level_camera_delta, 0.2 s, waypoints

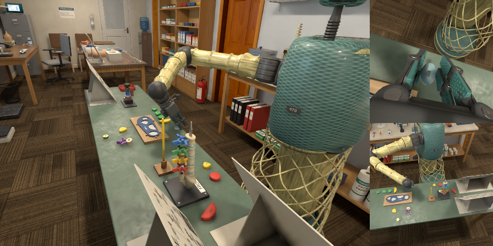R -4 485 997, 49 83 26, 47 0 -88, 32. Base. Camera 1316, 2 44 90, 100 -3 0

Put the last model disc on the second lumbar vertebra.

R501450465500514499490
